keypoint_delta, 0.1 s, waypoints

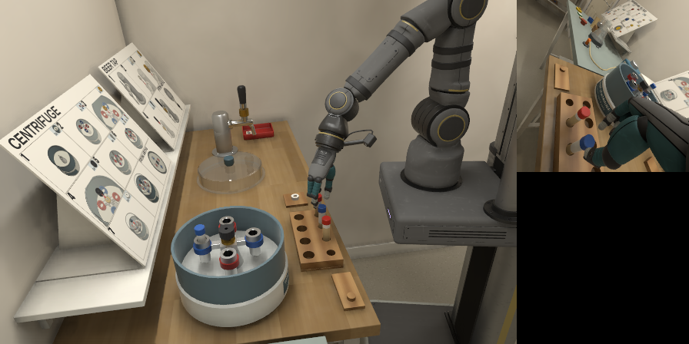R 104 462 710, 0 100 0, -66 0 -75, 19, tips 12 17 104, 13 62 105, 5 36 62. Base. Camera 563, -4 47 88, 100 9 0

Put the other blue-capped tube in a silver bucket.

R500506500504501504498501497t500500500i500500500m500500499 B500500500
